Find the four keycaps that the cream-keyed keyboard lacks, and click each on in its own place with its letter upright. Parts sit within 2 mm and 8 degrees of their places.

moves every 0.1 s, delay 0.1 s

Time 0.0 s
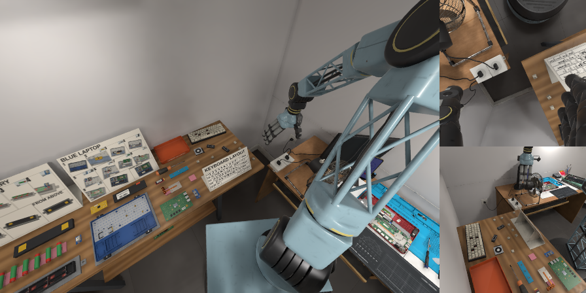C550 R586666404500600500400500493152t500408676i530590678m500590678r470590678e584520318

hold
Ri500503499r500503499
Ri500513494r500513494
Ri500520490r500520490
Ri500528482r500528482
Ri500522485r500522485
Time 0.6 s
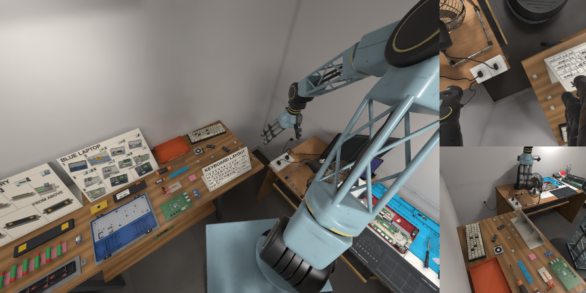C550 R586666404500600500400500493152t500408676i530609669m500590678r470609669e584520318

Ri500515489r500515489
Ri500508494r500508494
hold
hold
R497502502500501500500t500504500m500497500
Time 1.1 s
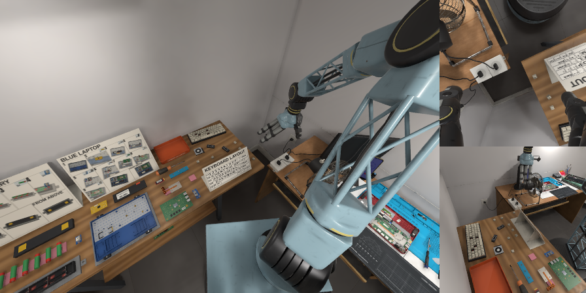C550 R586666404500600500400500493152t500407676i530624658m500590678r470624658e584520318

R491506506500503500500t500507500m500493500
R484512512500506500500t500510500m500490500
R479516517500508500500t500511500m500489500
R475519520500510500500t500510499m500490499
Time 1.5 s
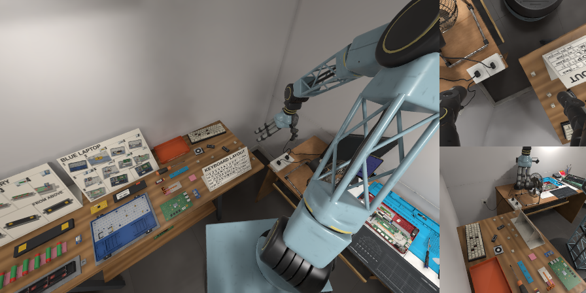C550 R580670409500600500400500501139t500417676i530624658m500580679r470624658e582523324

R472521521500511500500t500508499m500490499
R471522522500511500500t500507499m500490499
R470522522500511500500t500506500m500489500
R471522522501511500500t500507500m500489500
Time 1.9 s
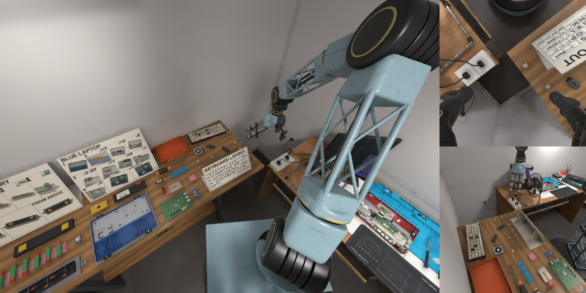C550 R568679418500600499401500517117t500426676i530624658m500567678r470624658e577529337

R471522522501511500500t500507500m500488500
R471522522501511500500t500508500m500488500
R470521522500511500500t500509500m500488500
R471522521500511500500t500509500m500488500
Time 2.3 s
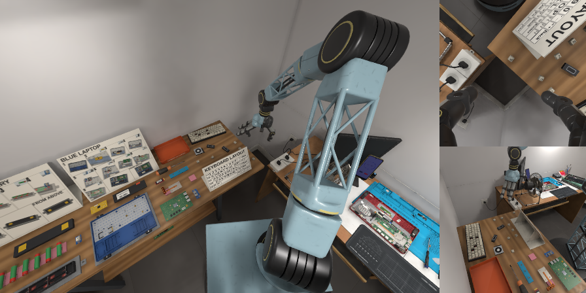C550 R558687426500600500405500531099t500433676i530624658m500555678r470624658e572535345

R471523522501511500500t500509500m500488500
R473526521501511500500t500509500m500488500
R474528519501511500500t500509500m500488500
R478531517501511500500t500509500m500488500
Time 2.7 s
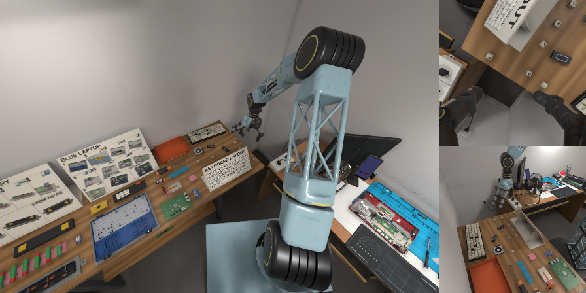C550 R545699436500600499412500548072t500444676i530624658m500539678r470624658e562546359

R480533515501511500500t500510500m500488500
R485534511500510500500t500511500m500488500
R490532507500507500500t500512500m500496500
R495526504501505500500t500512500m500496500
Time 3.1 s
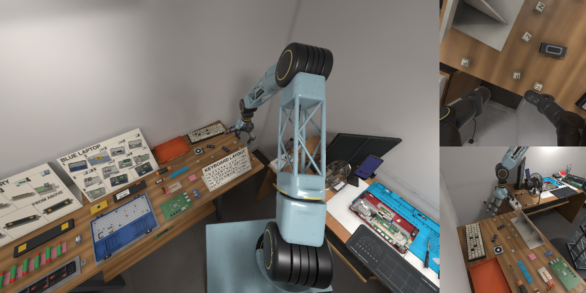C550 R538713441500600499420501560048t500455676i530624658m500526678r470624658e555557368

R498519502501503500500t500512500m500498500
R499512500t500512500
R500508500t500512500
R500504500501500500500t500502499i500500499m500495499r500500499
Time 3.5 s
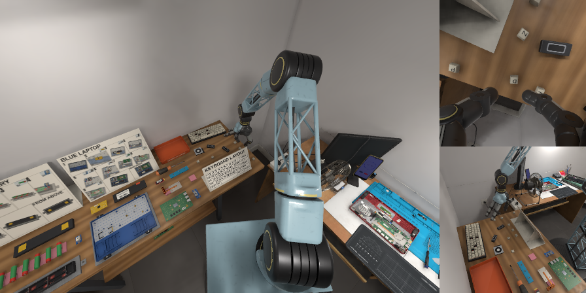C550 R537719442500600499422500562033t500468676i530624658m500525678r470624658e554561371

Rt500501500i500501499m500499500r500501499
Rt500503500
Rt500503500m500499500
Rt500501500m500501501
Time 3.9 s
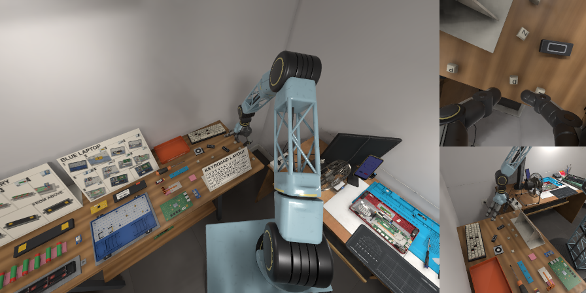C550 R537719442500600500422500562028t500471676i530622659m500523678r470622659e554561371

R500501500t500502500
R500504499t500502500i500503497r500503497
R500506499m500501500
R499506499
R499505500t500501500
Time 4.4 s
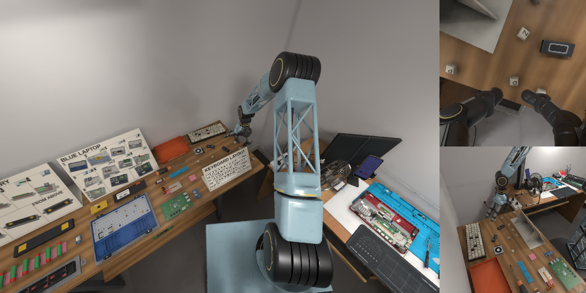C550 R537721442500600500422500562028t500473676i530622659m500524678r470622659e553562372

R499505500
R499505500
R499506499r500504496
R499506499
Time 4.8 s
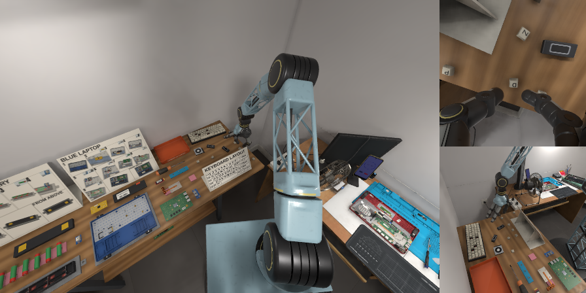C550 R537723442500600500422500562027t500474676i530622659m500524678r470622659e553564372

R499505499
R499505500
R499505500
R499506500
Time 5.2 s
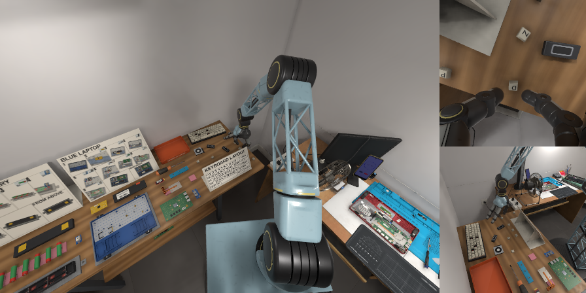C550 R536726442500600500422500562027t500474676i530622659m500524678r470622659e553565374

R499505499
R500505499
R500505500
R500505500
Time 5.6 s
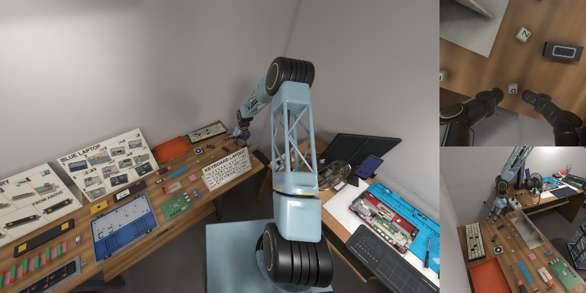C550 R536728442500600500422500562027t500474676i530622659m500524678r470622659e552567374

R500504500
R500504500
R500504500
R500504500
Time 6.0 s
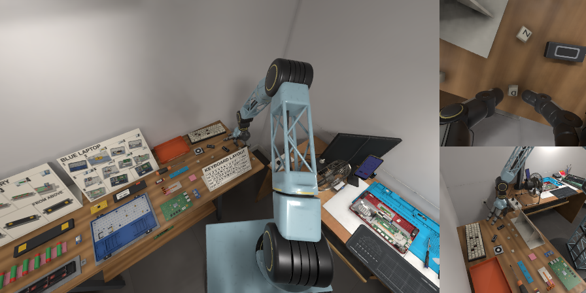C550 R536730442500600500422500562027t500474676i530622659m500524678r470622659e552568375

R500503500
R501503500
R501503500
R500503500
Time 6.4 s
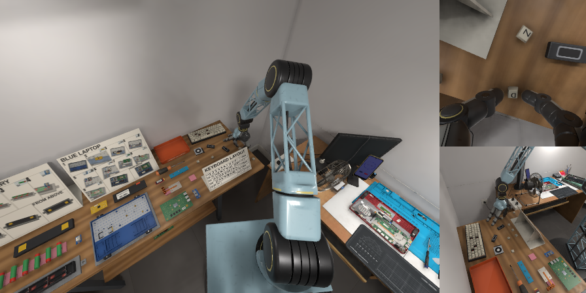C550 R536731442500600500422500562027t500474676i530622659m500524678r470622659e552569376

R500503500
R500504500
R500500500
hold
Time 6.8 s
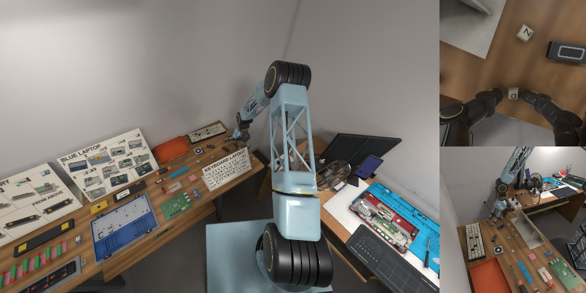C550 R536732442500600500422500562027t500474676i530622659m500524678r470622659e552570376

hold
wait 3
R500501500t500502500i500503497m500497500r500502498
Rt500505500m500495500
Rm500495500
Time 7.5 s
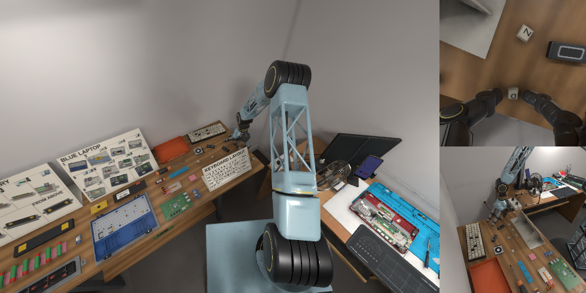C550 R536732442500600500422500562026t500474676i530622660m500523678r470622660e552570376

R500502500t500505500i500503497m500495500r500503497
Rt500505500m500495500
Rt500505500m500495500
Rt500505500m500495500
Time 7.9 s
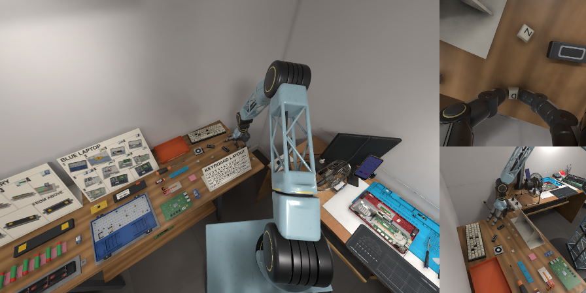C550 R536732442500600500422500562016t500478676i530621660m500517678r470621661e552570376

Rt500505500m500496500
R499502500t500501499m500498499
Rt500504498i500502498m500494497r500503497
Rt500506497i500499501m500490495r500499501
Rt500508497i500494504m500488495r500495504
R499499500i500492506m500489496r500493506
